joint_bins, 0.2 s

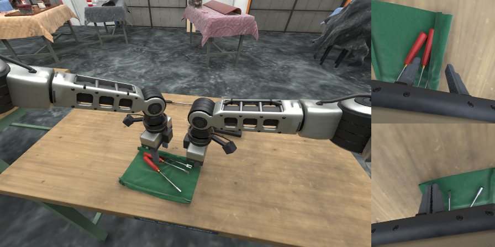R joints 79 18 -97 93 79 -80 2, 418 -23 878, 0 0 -100, -97 26 0, 1. L joints 93 26 -114 93 92 -67 -44, 452 105 885, 0 0 -100, 95 -33 0, 53. Torso joints 446. Base. Camera 123 4 1325, 73 3 -68, 5 -100 0

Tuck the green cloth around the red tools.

129 128 129 128 130 127 125 1 126 126 128 126 127 129 124 122 128 128 128 128
